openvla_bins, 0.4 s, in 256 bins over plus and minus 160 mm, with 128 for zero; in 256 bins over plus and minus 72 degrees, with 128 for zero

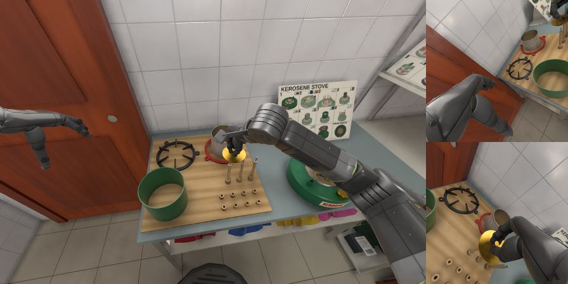R 72 31 564, -1 70 71, -31 -68 67, 4, tips 16 37 124, 24 54 125, 6 58 125, -10 42 56, -22 42 51. L -383 15 434, 0 70 71, -34 67 -66, 96, tips 15 12 123, 21 -106 124, 4 -106 125, -13 -107 122, -28 -104 102. Base. Head 5 45. Camera 632, 0 -70 -71

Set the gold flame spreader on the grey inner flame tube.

220 119 124 129 146 145 0 128 128 128 128 128 128 128 127 128 128 130 127 128 128 128 128 128 128 128 128 128 255 128 128 128 128 128 128 128 128 128 128 128 128 128 128 128 128 128 128 128 128
